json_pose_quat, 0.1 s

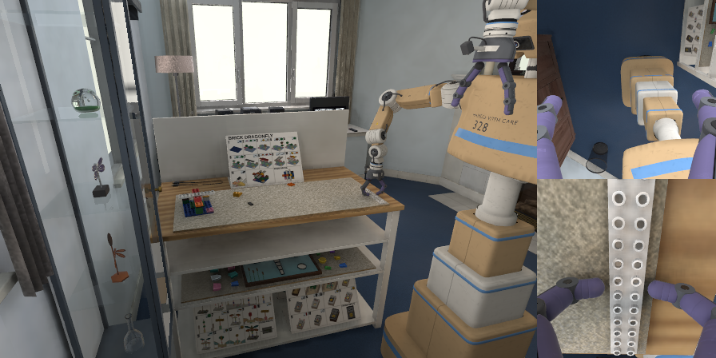R 228 -461 9, 0 0 -100, -100 1 0, 38, tips 0 -28 130, 0 27 130. L 398 182 545, 4 0 -100, 0 -100 0, 126, tips 0 75 146, 0 -74 147. Base. Camera 1073 795 641, -22 -91 -35, -97 23 -1
{"right": {"position": [0.228, -0.461, 0.009], "rotation": [0.000, 0.705, -0.709, -0.001], "gripper": 0.038, "thumb": [0.000, -0.028, 0.130], "index": [0.000, 0.027, 0.130]}, "left": {"position": [0.398, 0.182, 0.545], "rotation": [0.000, -1.000, 0.000, -0.022], "gripper": 0.126, "thumb": [0.000, 0.075, 0.146], "index": [0.000, -0.074, 0.147]}, "base": [0.000, 0.000, 0.000]}

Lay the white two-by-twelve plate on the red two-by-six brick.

{"right": {"position": [0.228, -0.460, 0.007], "rotation": [0.000, 0.705, -0.709, 0.000], "gripper": 0.039, "index": [0.000, 0.027, 0.131]}, "left": {"position": [0.397, 0.182, 0.545]}}
